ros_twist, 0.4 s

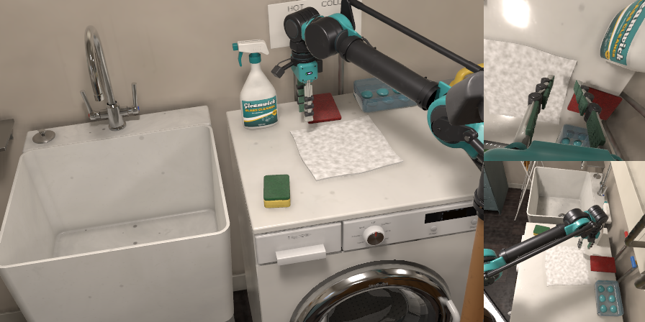R 455 822 931, 0 0 -100, 64 77 0, 43. Camera -796 -5 1854, 61 53 -59, 60 -79 -9

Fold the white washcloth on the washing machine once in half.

twist: {linear: {x: 0.001, y: -0.003, z: -0.064}, angular: {x: 0.00, y: 0.00, z: 0.00}}
gripper: {position: 0.043}
